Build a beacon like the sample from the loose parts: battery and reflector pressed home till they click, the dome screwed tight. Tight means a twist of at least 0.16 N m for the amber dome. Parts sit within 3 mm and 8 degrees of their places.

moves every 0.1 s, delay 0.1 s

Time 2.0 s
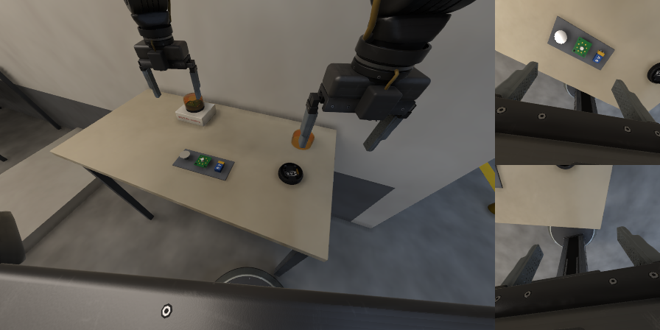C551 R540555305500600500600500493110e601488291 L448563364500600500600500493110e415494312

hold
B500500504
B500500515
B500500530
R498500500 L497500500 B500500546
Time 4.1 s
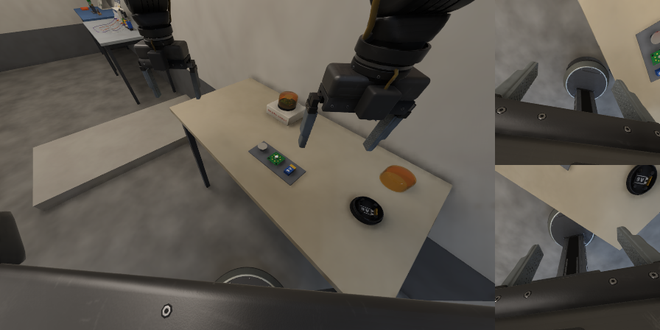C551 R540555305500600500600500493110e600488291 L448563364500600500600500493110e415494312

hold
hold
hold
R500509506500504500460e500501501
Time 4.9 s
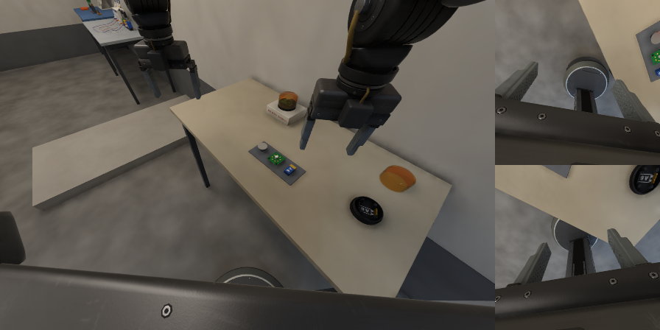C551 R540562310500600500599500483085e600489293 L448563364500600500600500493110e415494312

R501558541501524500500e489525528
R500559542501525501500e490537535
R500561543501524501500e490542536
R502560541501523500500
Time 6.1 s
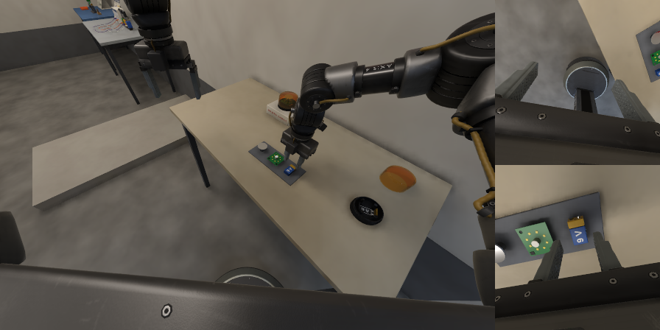C551 R541621349500600499566500425046e588525319 L448563364500600500600500493110e415494312

hold
hold
R501507500
R501515500
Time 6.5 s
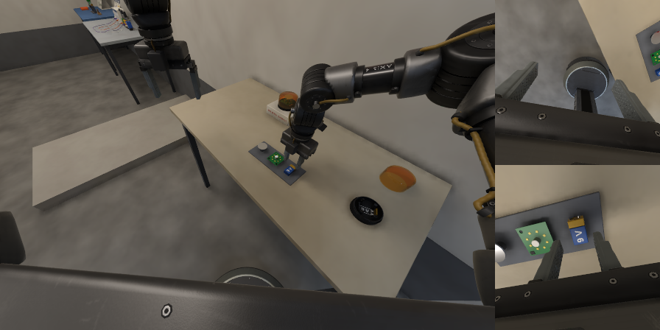C551 R541621349500600500566500425046e588525319 L448563364500600500600500493110e415494312

R502520500
R502520500
R502517500
R501514500
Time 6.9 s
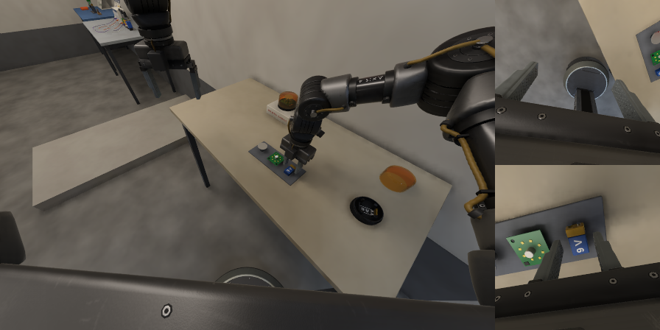C551 R542629349500600500566500425046e588530320 L448563364500600500600500493110e415494312

R500508500
hold
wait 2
R500499499500500500460
R500499500500500500460
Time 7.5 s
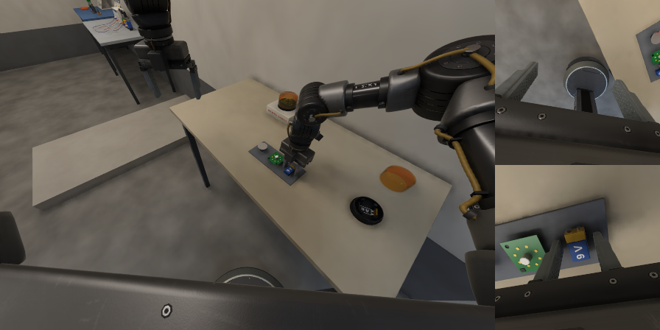C551 R542632349500600500566500425046e588532321 L448563364500600500600500493110e415494312

R500500500500500500460
R500500500500500500467
hold
hold
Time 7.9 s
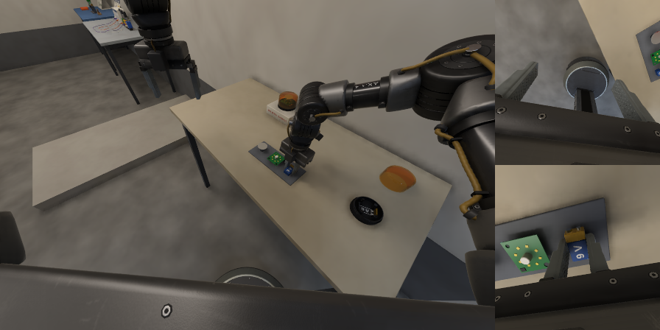C551 R542631349500600500566500425026e588532321 L448563364500600500600500493110e415494312

R500493499
R500481499
R502472497
R507471494
R509479493
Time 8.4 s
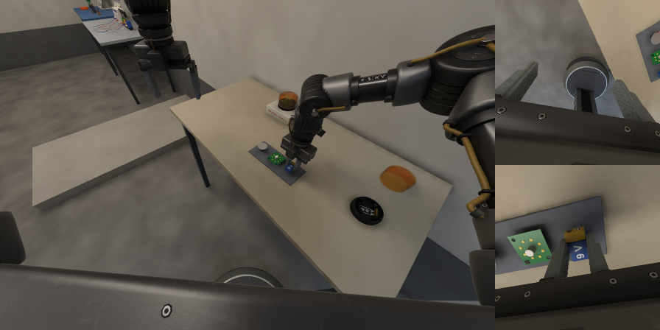C551 R542625349500600500566500425026e589528319 L448563364500600500600500493110e415494312

R506489496500500500500
hold
hold
hold
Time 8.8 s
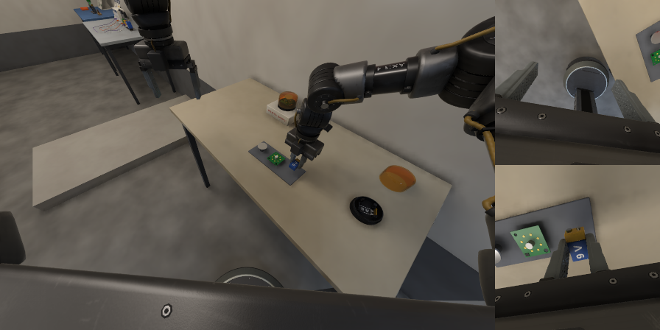C551 R544620347500600500566500425026e592524318 L448563364500600500600500493110e415494312

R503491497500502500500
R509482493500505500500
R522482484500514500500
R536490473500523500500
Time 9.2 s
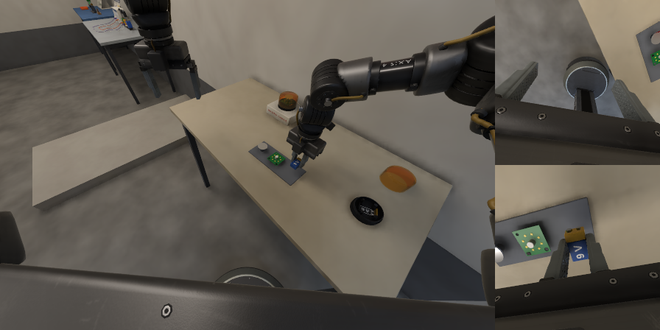C551 R545618346500600500565500424026e594522316 L448563364500600500600500493110e415494312

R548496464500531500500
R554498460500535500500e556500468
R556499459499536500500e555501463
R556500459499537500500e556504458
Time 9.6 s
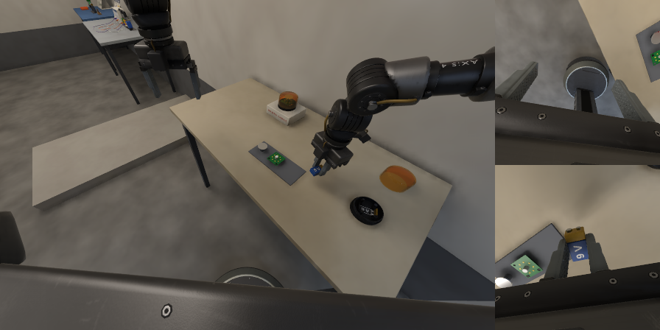C551 R563614333500600501530501405026e613521306 L448563364500600500600500493110e415494312

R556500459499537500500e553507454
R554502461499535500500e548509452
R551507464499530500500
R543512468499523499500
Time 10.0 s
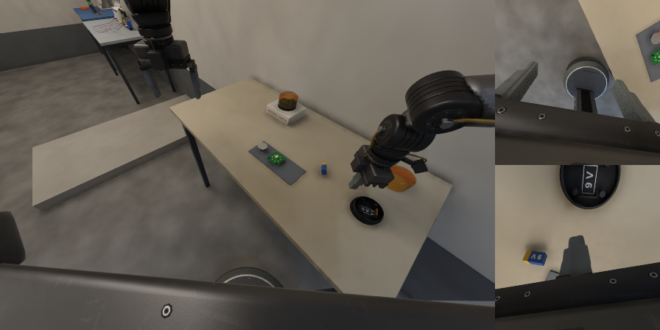C551 R583613319500600501485501401000e635523288 L448563364500600500600500493110e415494312

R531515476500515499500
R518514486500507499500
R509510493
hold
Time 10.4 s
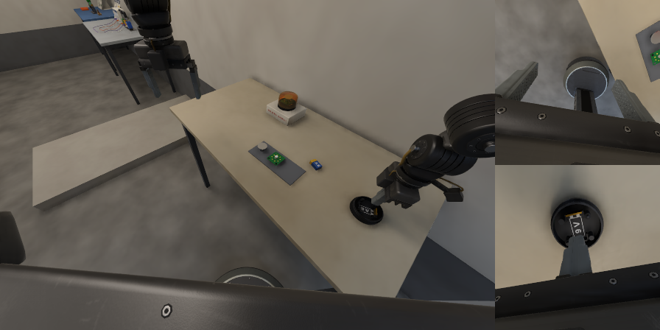C551 R599619308500600501457500410000e646530275 L448563364500600500600500493110e415494312

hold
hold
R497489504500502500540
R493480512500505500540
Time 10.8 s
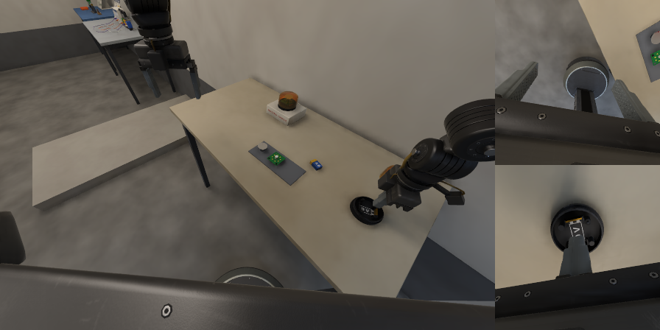C551 R600620307500600500457500410000e646531274 L448563364500600500600500493110e415494312

R483480530500512500540
R473489546500519500534e469484540
R465496559500524500500e460487550
R463500562500526500500e456493550
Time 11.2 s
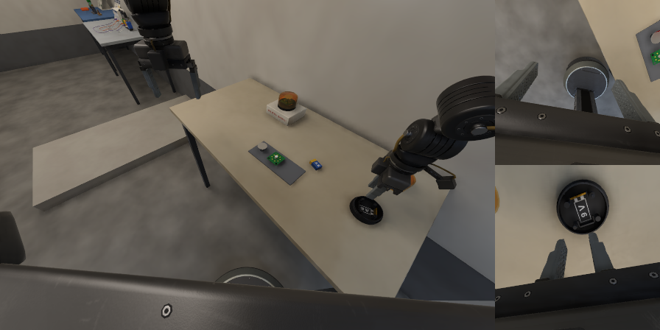C551 R594613318500600500444500417040e639525283 L448563364500600500600500493110e415494312

R462502562500527500500e452499549
R464504559501527500500e452504544
R467510554501523500500e455509538
R471516548501518500500
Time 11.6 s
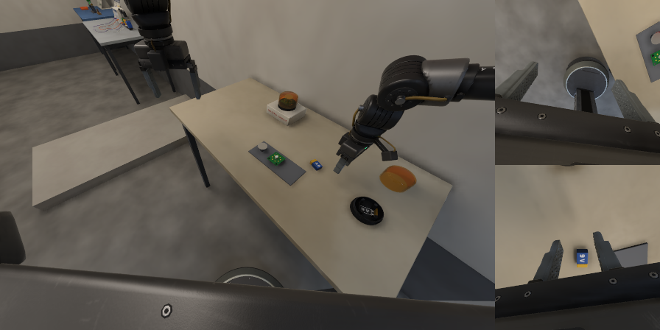C551 R581614338500600499420500440046e620524302 L448563364500600500600500493110e415494312

R479520534501510500500
R487518521501504500500
R495512509501501500500
hold
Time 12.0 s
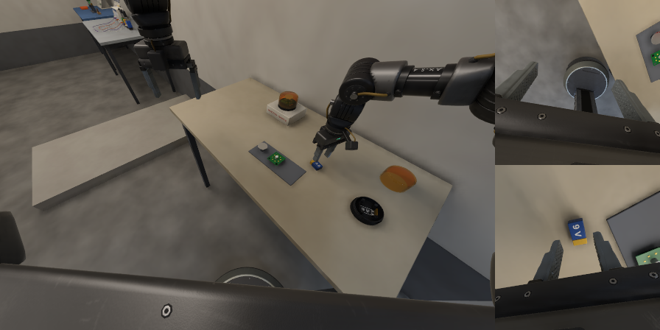C551 R570621356500600499409500458046e607530313 L448563364500600500600500493110e415494312

hold
hold
hold
R501508500
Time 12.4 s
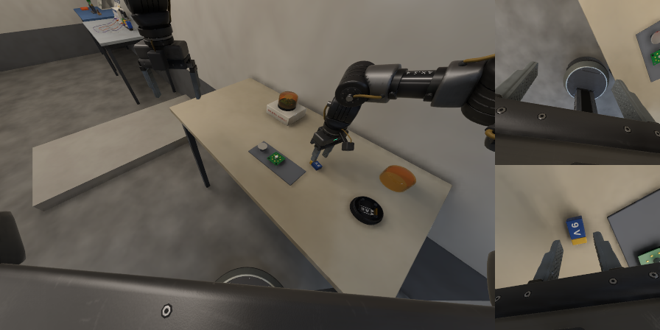C551 R569622357500600500409500458046e606531314 L448563364500600500600500493110e415494312

R501515500
R501520499
R500519500
R500518500
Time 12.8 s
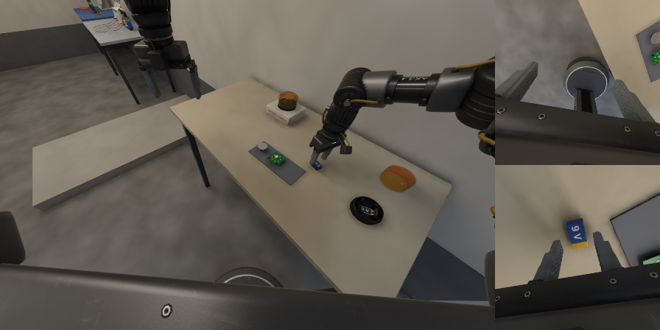C551 R570627357500600500409500458046e606534314 L448563364500600500600500493110e415494312

R500514500
R501508499
hold
hold
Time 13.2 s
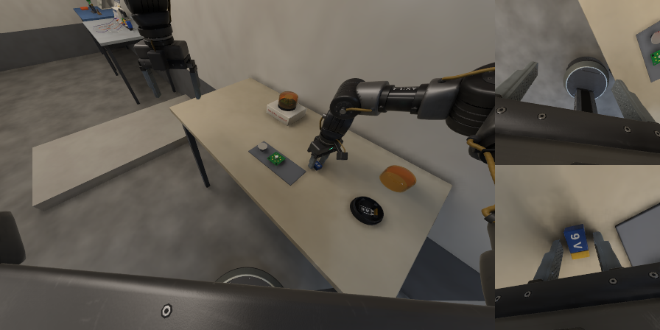C551 R570633357500600500409500458046e606538315 L448563364500600500600500493110e415494312

hold
R500499500500500500460
R500499500500500500460
R500500500500500500460
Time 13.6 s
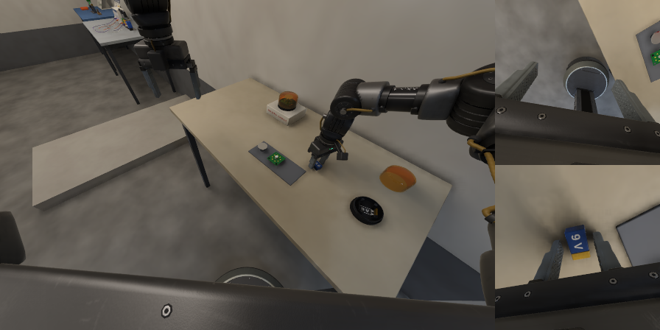C551 R570633357500600500409500458038e606538315 L448563364500600500600500493110e415494312

R500500500500500500470
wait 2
R500498500
R500488500
R501476499
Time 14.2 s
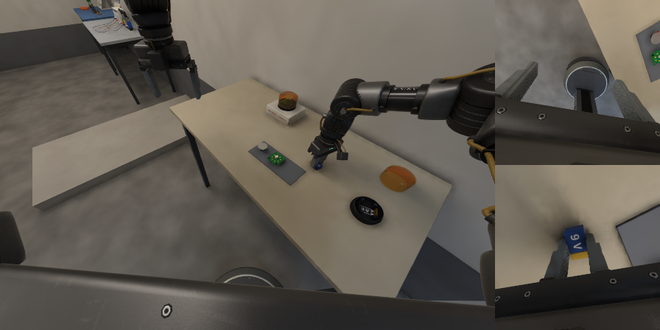C551 R570633357500600500409500458025e606537315 L448563364500600500600500493110e415494312

R503471495
R505475491
R504485493
R503494497
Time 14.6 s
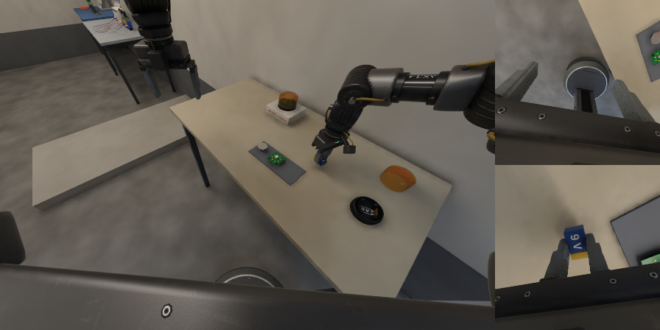C551 R571623355500600500409500458025e609531313 L448563364500600500600500493110e415494312

hold
hold
hold
R501490498500504500500
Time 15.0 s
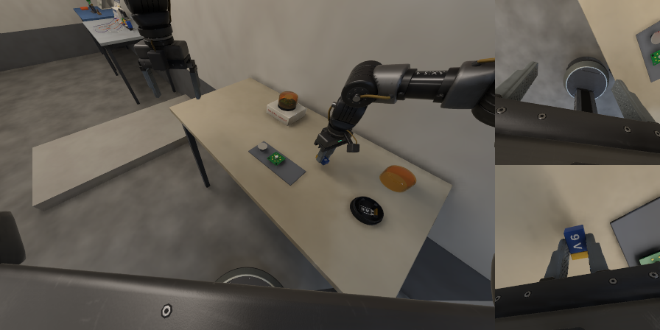C551 R572621355500600500409500458025e609530312 L448563364500600500600500493110e415494312

R503481495500509500500
R507479488500521500500e510482489
R510484481500532500500e515482485
R513491476500539500500e521490483
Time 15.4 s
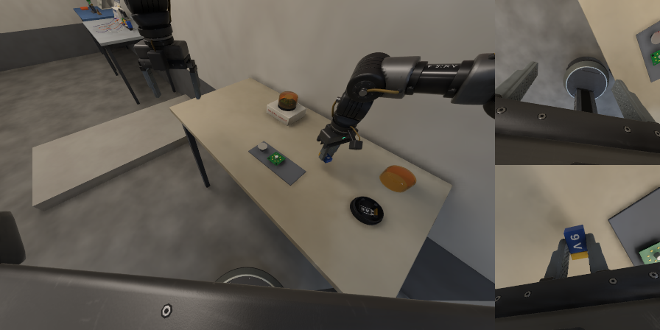C551 R573616352500600500404500472025e611527309 L448563364500600500600500493110e415494312

R514497473500541500500e524500483
R515500472500543500500e522498483
R514501472499543500500e520496483
R514500473499543500500e521497482
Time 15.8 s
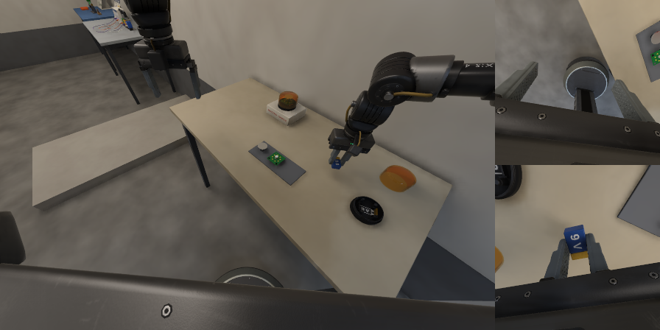C551 R578614342500600501404500528025e620524303 L448563364500600500600500493110e415494312

R514500474499542500500e521501482
R515499474500543500500e521503481
R516499475500543500500e520504481
R515499475500542500500e519500480
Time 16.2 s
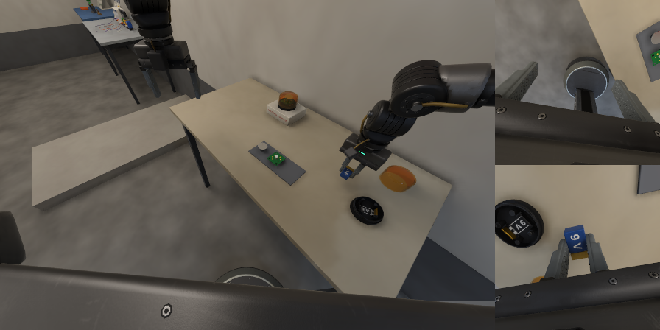C551 R584614333500600500431500572025e629524295 L448563364500600500600500493110e415494312

R515500473499543500500e517495479
R515501472499543500500e517497478
R516503471500543500500e518503477
R517507470500540500500e520508476
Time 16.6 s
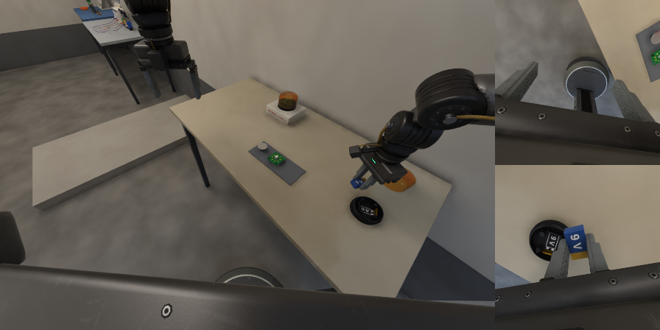C551 R591614321500600500492500600025e636524287 L448563364500600500600500493110e415494312

R518511470500536500500
R514513475499525500500
R509513483499513500500
R504509492500505500500
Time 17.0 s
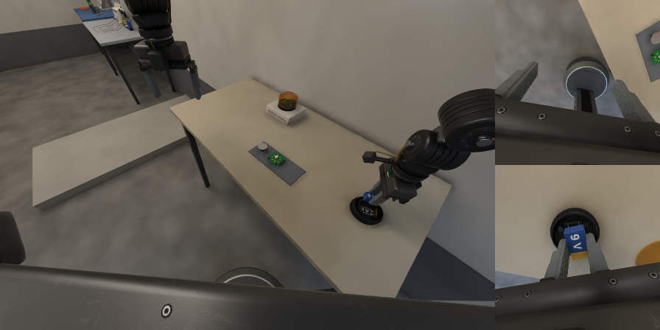C551 R597618309500600500539500592025e644528278 L448563364500600500600500493110e415494312

hold
R500500500500500500500
hold
hold
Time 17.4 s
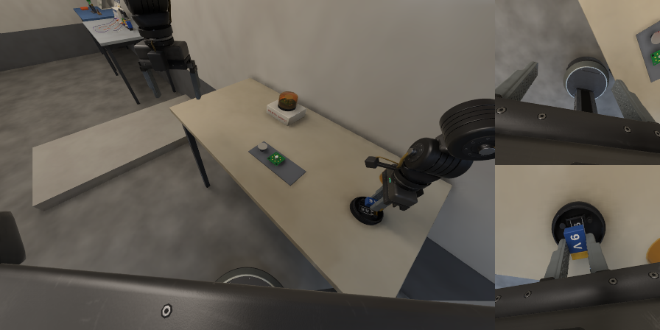C551 R598620307500600500543500590025e645530276 L448563364500600500600500493110e415494312

R500509501
R501517502
R501519502
R500514501
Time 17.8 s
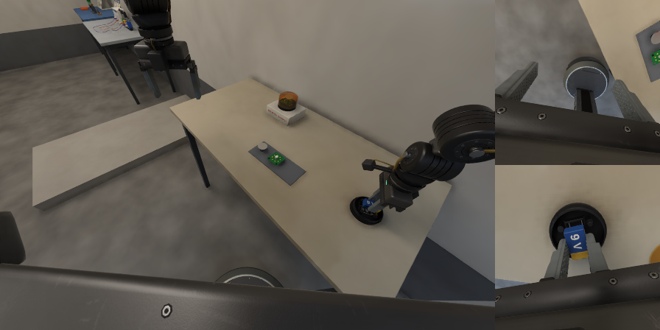C551 R599625308500600500543500590025e645532277 L448563364500600500600500493110e415494312

R500507500
hold
hold
hold
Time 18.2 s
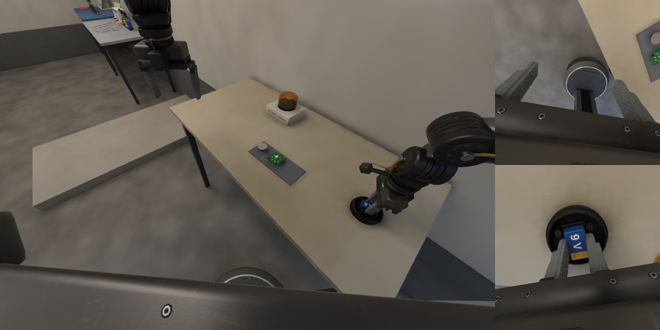C551 R599628308500600500543500590025e645534278 L448563364500600500600500493110e415494312

hold
R499500500
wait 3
R500499499
hold
hold
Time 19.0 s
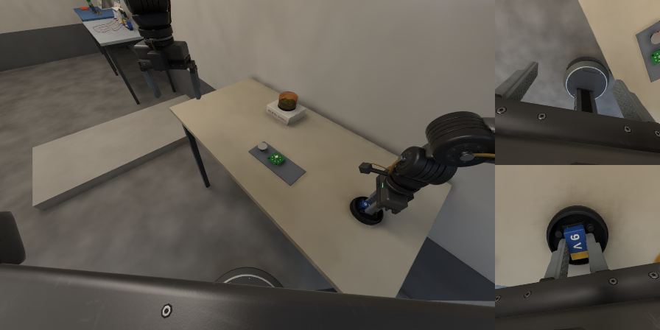C551 R598628308500600500543500590025e645534278 L448563364500600500600500493110e415494312

hold
R500501499
R500502499
R500503499
R500504500
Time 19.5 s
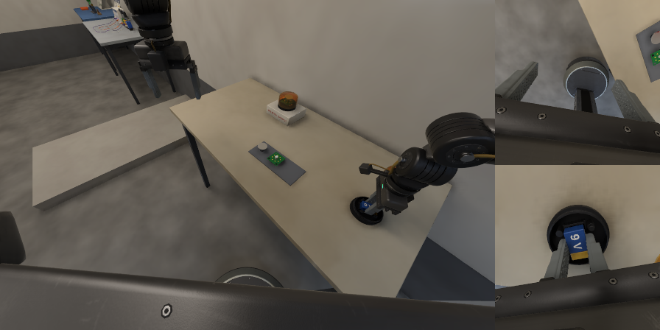C551 R598628307500600500543500590025e645534278 L448563364500600500600500493110e415494312

R500506500
R500506499
hold
R500505499
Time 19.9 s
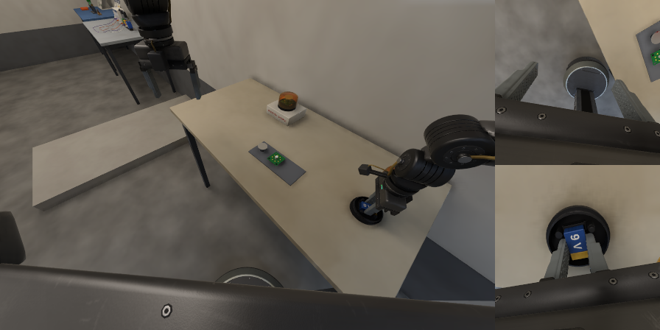C551 R599629308500600500543500590025e645535278 L448563364500600500600500493110e415494312

hold
hold
R499504499
R499507500
R500509500
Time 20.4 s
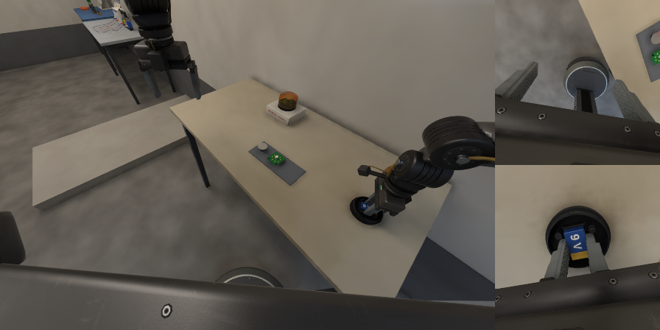C551 R598630308500600500543500590025e645536279 L448563364500600500600500493110e415494312

R500510500
hold
hold
R500504500
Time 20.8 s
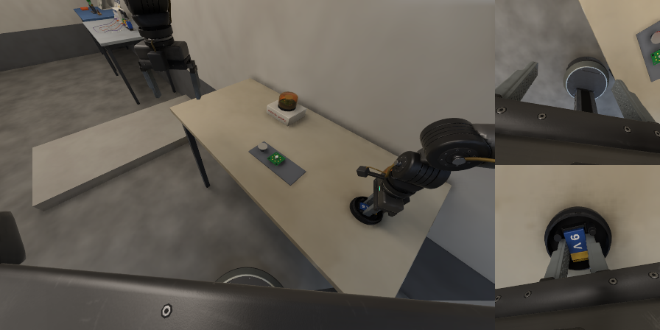C551 R599631308500600500543500590025e645537279 L448563364500600500600500493110e415494313

R500502499
R500499499
R500497499e498495500
hold
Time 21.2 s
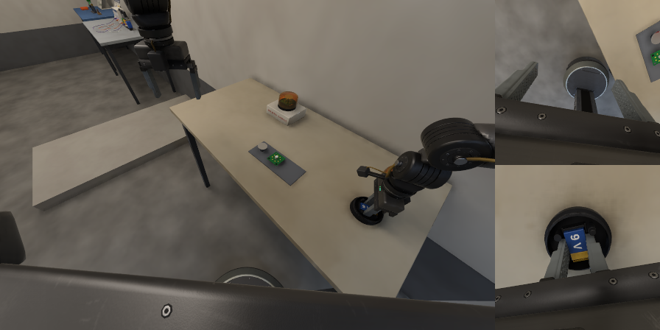C551 R598631307500600500543500590025e645536279 L448563364500600500600500493110e415494312

hold
R499499500
hold
hold
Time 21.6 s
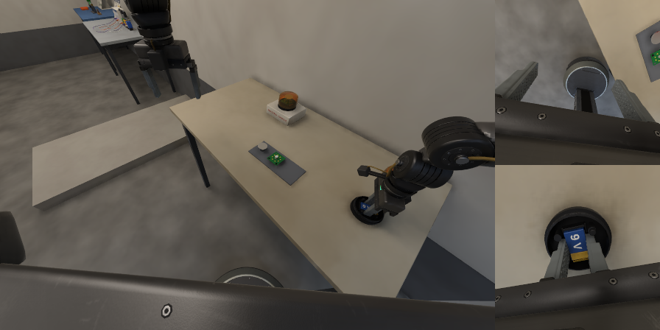C551 R598630307500600500543500590025e645535279 L448563364500600500600500493110e415494312

hold
R500501499
R500503499
hold
hold
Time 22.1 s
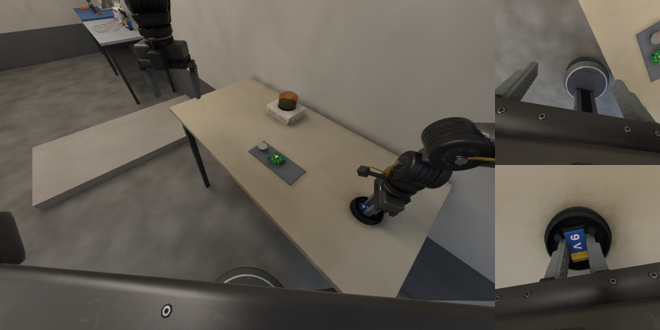C551 R598631307500600500543500590025e645535279 L448563364500600500600500493110e415494312

hold
R500501500500500500529
hold
hold
hold
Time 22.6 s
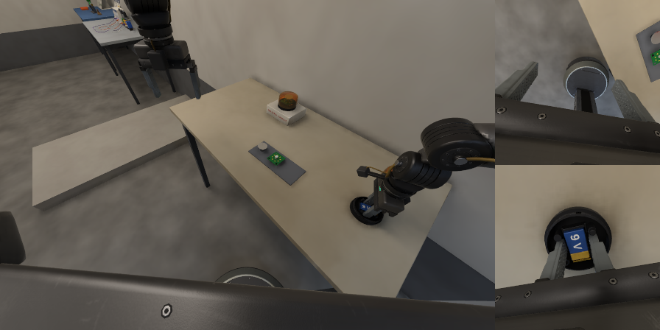C551 R598631307500600500543500590041e645535279 L448563364500600500600500493110e415494312

hold
hold
R500494500
R500483500
R496470503500501500500
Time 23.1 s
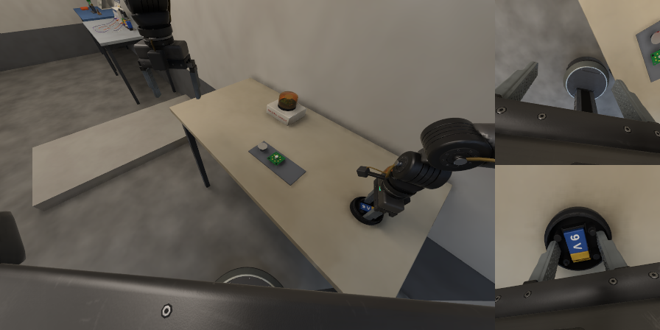C551 R598631307500600500543500590054e645535279 L448563364500600500600500493110e415494312

R490459507500502500500
R478462517500504500500
R462476530500506500500e467475536
R450491541500508500500e454481551
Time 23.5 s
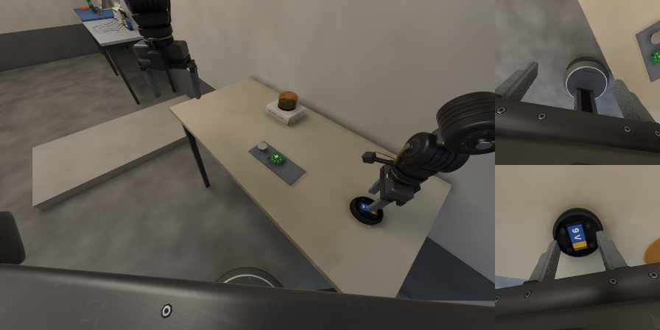C551 R596618309500600500544500590054e642527280 L448563364500600500600500493110e415494312

R446499545499509500500
R445500544500510500500
R444500543500510500500
R445499542501509500500
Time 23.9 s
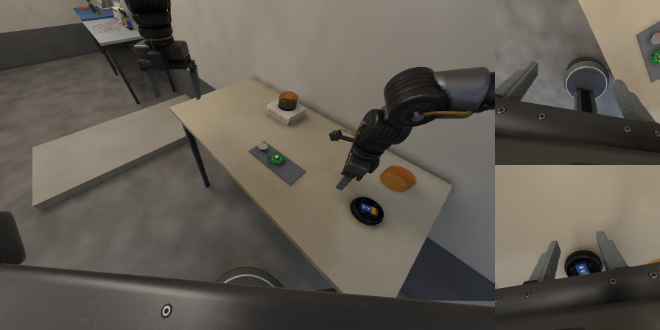C551 R574614327500600500556500583054e623522299 L448563364500600500600500493110e415494312

R446499543501509500500e444500533
R447500544501509501500e442502529
R446502545500510501500e439505526
R449505543501509500500
